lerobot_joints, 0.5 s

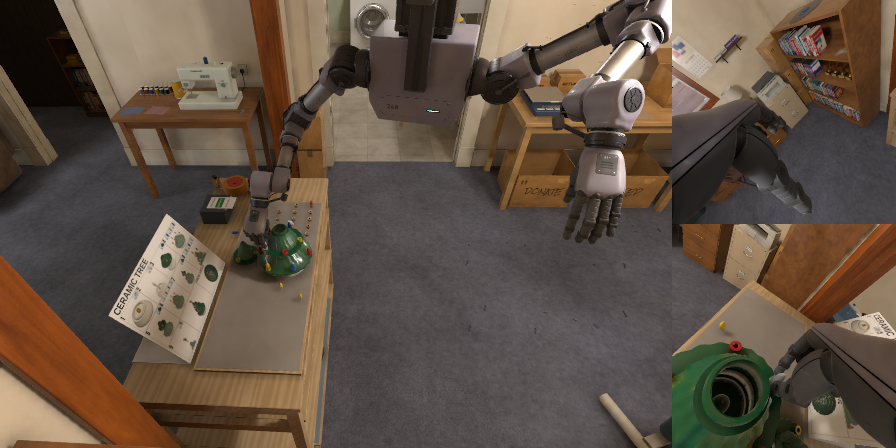R joints -27 41 108 31 -40 10, 363 -443 1020, 0 0 -100, 100 10 0, 1, tips 16 34 124, 21 56 125, 5 45 63, -12 43 56, -28 41 51. L joints -5 128 127 86 -36 55, 488 386 1466, 0 0 -100, -100 0 0, 96, tips 15 12 123, 26 -105 124, 5 -106 125, -16 -106 122, -40 -102 103. Torso joints 801. Base. Camera 1178 138 1996, -69 -25 -68, -32 95 -4
{"right_j1.pos": -26.5, "right_j2.pos": 41.5, "right_j3.pos": 107.8, "right_j4.pos": 31.4, "right_j5.pos": -40.5, "right_j6.pos": 9.8, "right_grip.pos": 1, "right_thumb_x.pos": 15.7, "right_thumb_y.pos": 34.3, "right_thumb_z.pos": 123.9, "right_index_x.pos": 21.2, "right_index_y.pos": 55.6, "right_index_z.pos": 125.4, "right_middle_x.pos": 5.0, "right_middle_y.pos": 45.3, "right_middle_z.pos": 62.7, "right_ring_x.pos": -11.8, "right_ring_y.pos": 43.2, "right_ring_z.pos": 55.6, "right_little_x.pos": -27.8, "right_little_y.pos": 40.6, "right_little_z.pos": 51.0, "left_j1.pos": -5.0, "left_j2.pos": 128.5, "left_j3.pos": 127.3, "left_j4.pos": 86.2, "left_j5.pos": -35.6, "left_j6.pos": 54.5, "left_grip.pos": 100, "left_thumb_x.pos": 15.0, "left_thumb_y.pos": 12.0, "left_thumb_z.pos": 123.1, "left_index_x.pos": 25.9, "left_index_y.pos": -105.4, "left_index_z.pos": 124.4, "left_middle_x.pos": 5.0, "left_middle_y.pos": -106.2, "left_middle_z.pos": 125.3, "left_ring_x.pos": -16.1, "left_ring_y.pos": -106.3, "left_ring_z.pos": 121.7, "left_little_x.pos": -39.7, "left_little_y.pos": -102.0, "left_little_z.pos": 103.2, "t1.pos": 801.5, "forward.pos": 0.0, "left.pos": 0.0, "turn_left.pos": 0.0}

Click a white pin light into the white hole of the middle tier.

{"right_j1.pos": -26.4, "right_j2.pos": 41.5, "right_j3.pos": 107.5, "right_j4.pos": 31.5, "right_j5.pos": -40.6, "right_j6.pos": 9.6, "right_grip.pos": 3, "right_thumb_x.pos": 15.5, "right_thumb_y.pos": 33.0, "right_thumb_z.pos": 124.1, "right_index_x.pos": 21.2, "right_index_y.pos": 56.5, "right_index_z.pos": 125.4, "right_middle_x.pos": 5.0, "right_middle_y.pos": 45.4, "right_middle_z.pos": 62.7, "right_ring_x.pos": -11.6, "right_ring_y.pos": 43.3, "right_ring_z.pos": 55.6, "right_little_x.pos": -27.7, "right_little_y.pos": 40.7, "right_little_z.pos": 51.0, "left_j1.pos": -5.0, "left_j2.pos": 128.5, "left_j3.pos": 127.3, "left_j4.pos": 86.2, "left_j5.pos": -35.6, "left_j6.pos": 54.5, "left_grip.pos": 100, "left_thumb_x.pos": 15.0, "left_thumb_y.pos": 12.0, "left_thumb_z.pos": 123.1, "left_index_x.pos": 25.9, "left_index_y.pos": -105.4, "left_index_z.pos": 124.4, "left_middle_x.pos": 5.0, "left_middle_y.pos": -106.2, "left_middle_z.pos": 125.3, "left_ring_x.pos": -16.1, "left_ring_y.pos": -106.3, "left_ring_z.pos": 121.7, "left_little_x.pos": -39.7, "left_little_y.pos": -102.0, "left_little_z.pos": 103.2, "t1.pos": 801.3, "forward.pos": 0.1, "left.pos": 0.0, "turn_left.pos": 0.0}
